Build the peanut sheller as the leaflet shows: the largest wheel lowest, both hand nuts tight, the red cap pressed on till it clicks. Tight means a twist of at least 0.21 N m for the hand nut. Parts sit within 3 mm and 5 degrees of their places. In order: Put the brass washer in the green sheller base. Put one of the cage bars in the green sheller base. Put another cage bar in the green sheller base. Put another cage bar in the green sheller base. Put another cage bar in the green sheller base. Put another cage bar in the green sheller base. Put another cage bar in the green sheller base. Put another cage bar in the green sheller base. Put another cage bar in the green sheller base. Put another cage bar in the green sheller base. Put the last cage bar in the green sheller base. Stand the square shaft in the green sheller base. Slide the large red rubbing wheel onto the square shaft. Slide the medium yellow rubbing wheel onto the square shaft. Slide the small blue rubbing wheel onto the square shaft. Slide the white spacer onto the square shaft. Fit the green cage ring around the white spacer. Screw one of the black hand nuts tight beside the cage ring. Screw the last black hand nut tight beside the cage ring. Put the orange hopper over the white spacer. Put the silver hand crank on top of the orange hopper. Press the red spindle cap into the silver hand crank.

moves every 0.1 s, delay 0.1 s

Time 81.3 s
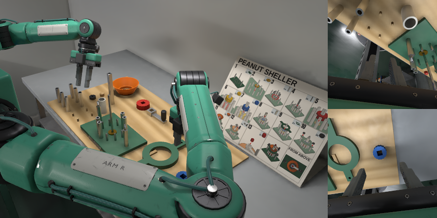C533 R518643416500600500562500421070e517594323 L422641510483590460592500461030e339603544

L480505531501513500500e490487501
L484515524501510501500
L490525516
L495529508500501500504
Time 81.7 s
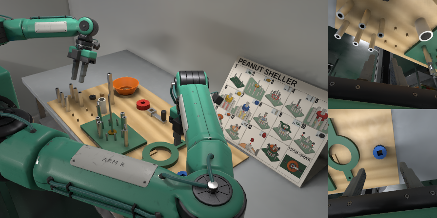C533 R518643416500600500562500421070e517593322 L414643522477590463584500446031e334599545

L498524503e500508500
L499517501501500500497
L500511500
L500507500
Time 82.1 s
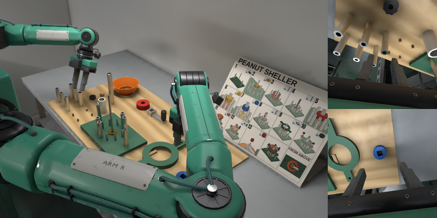C533 R518644416500600500562500421070e517594323 L413655526475590464583500444033e333603544

L499507500
L498507500
L499507499
L499506499500500499496
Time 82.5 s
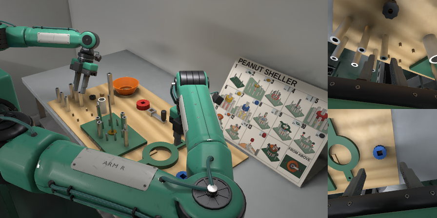C533 R518643416500600500562500421070e517594323 L413658526475590464583501444032e333604544

L500505499
L499504500
L499504500
L499504500
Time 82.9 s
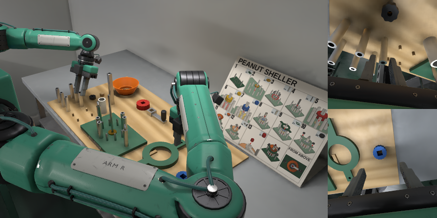C533 R518643416500600500562500421070e517594323 L413660526476590464583500444028e333606544

L499503499
L499502499
L499501499
hold
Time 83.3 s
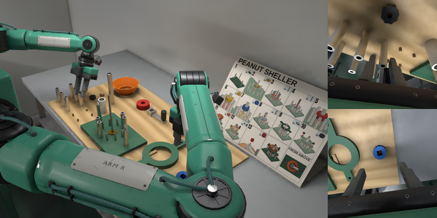C533 R518643416500600500562500421070e517594323 L413662526476590464583500444028e333606544

L499499499500500500496
hold
L499499500500500500496
hold
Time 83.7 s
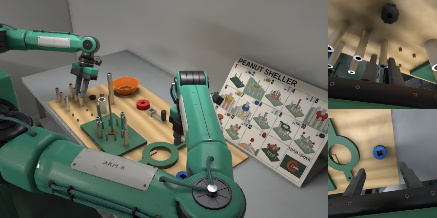C533 R518643416500600500562500421070e517594323 L413662526476590464583500444024e333606544

L499499500500500500496
hold
L499500499500500500496
hold
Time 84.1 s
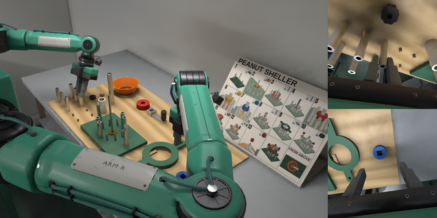C533 R518643416500600500562500421070e517594323 L413662526476590464583500444017e333606544

L499500499500500500496
hold
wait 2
L499491500
L499481500
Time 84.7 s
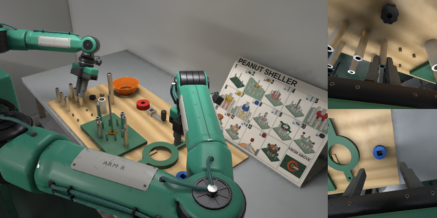C533 R518643416500600500562500421070e517594323 L413662526475590464583500444014e333606544

L499469500
L499461499e502483501
L499457499e502476502
Re501501502 L499459500e503470502
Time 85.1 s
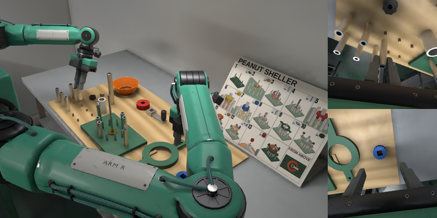C533 R518643416500600500562500421070e517593323 L413651526476590464583500444014e333602544

L501463499
L505465496e508474500
Re501500502 L512476489e515476498
L521484482
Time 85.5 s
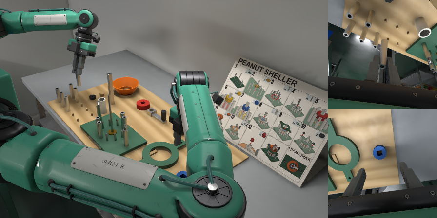C533 R518643416500600500562500421070e517593323 L414635525475590464583500444014e334590545

L527494477
L532496475e534496496
L531500474
L530500473
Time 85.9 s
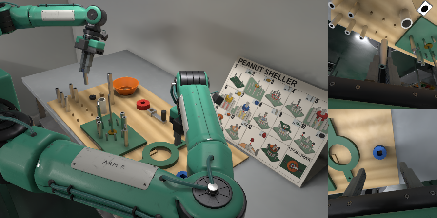C533 R518643416500600500562500421070e517593323 L426631516475590464583500444014e346586543

L529501474
L529501475
L529500476e533499490
L529500476
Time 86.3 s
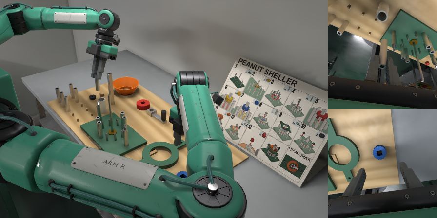C533 R518644416500600500562500421070e517593323 L439631505475590464583501444014e360586540

L529499477
L529498477
L530497477
L530498475e533498482
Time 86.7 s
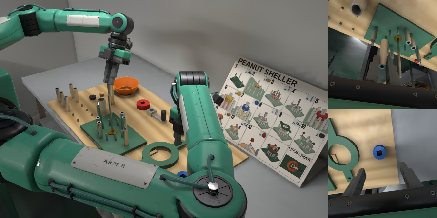C533 R518644416500600500562500421070e517593322 L451631496475590464583501444014e375585535

L526500473
L521500472
L511500468
L501500465
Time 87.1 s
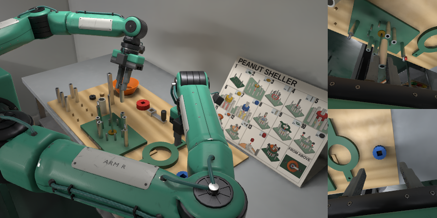C533 R518644416500600500562500421070e517593323 L464631484475590464583501444014e387585527

L495504466e507501495
L494509470
L495519480
L497528490
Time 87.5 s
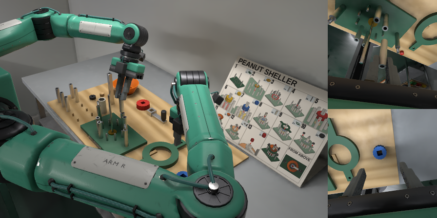C533 R518643416500600500562500421070e517593323 L464633470476590464583500444014e391586525

L499527497
L499521499
L498512499
L498507499
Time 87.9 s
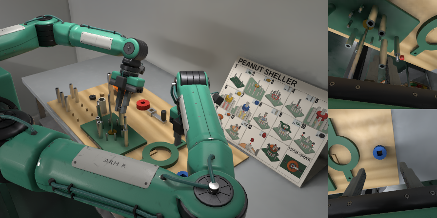C533 R518644416500600500562500421070e517593323 L464643467475590464583500444014e392592525

L498504501
L498504501
L498504501
L499504501
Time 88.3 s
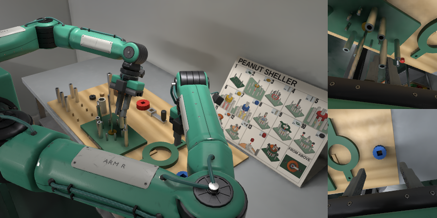C533 R518644416500600500562500421070e517593323 L464647467475590464583500444014e392594525

L499504500e502499499
L499504500
hold
hold
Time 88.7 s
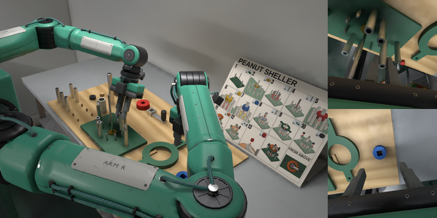C533 R518644416500600500562500421070e517594323 L464649467475590464583500444014e392594525

L498500500
hold
hold
hold
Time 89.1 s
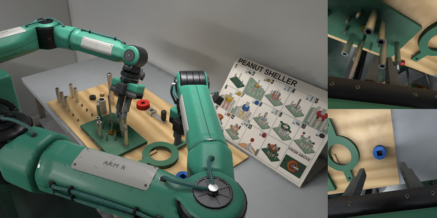C533 R518644416500600500562500421070e517594323 L464650467475590464583500444014e392594525

L498500499
L498501499
L498501499
L498501500
L498502500
